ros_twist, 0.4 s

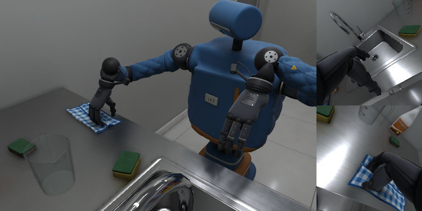R 504 -356 26, -20 2 -98, 98 -9 -20, 46, tips 17 15 124, 26 78 125, 6 78 125, -15 78 121. L 472 175 167, 0 0 -100, -100 0 0, 96, tips 17 13 122, 29 -106 123, 6 -107 125, -18 -107 121. Camera 994 329 563, -67 -55 -51, -63 78 -1

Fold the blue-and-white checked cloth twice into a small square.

right_twist: {linear: {x: -0.012, y: 0.001, z: -0.001}, angular: {x: 0.00, y: 0.00, z: 0.00}}
right_gripper: {position: 0.046}
right_thumb: {thumb_x: 0.000, thumb_y: 0.000, thumb_z: 0.000}
right_index: {index_x: 0.000, index_y: 0.000, index_z: 0.000}
right_middle: {middle_x: 0.000, middle_y: 0.000, middle_z: 0.000}
right_ring: {ring_x: 0.000, ring_y: 0.000, ring_z: 0.000}
left_twist: {linear: {x: 0.000, y: 0.000, z: 0.000}, angular: {x: 0.00, y: 0.00, z: 0.00}}
left_gripper: {position: 0.096}
left_thumb: {thumb_x: 0.000, thumb_y: 0.000, thumb_z: 0.000}
left_index: {index_x: 0.000, index_y: 0.000, index_z: 0.000}
left_middle: {middle_x: 0.000, middle_y: 0.000, middle_z: 0.000}
left_ring: {ring_x: 0.000, ring_y: 0.000, ring_z: 0.000}
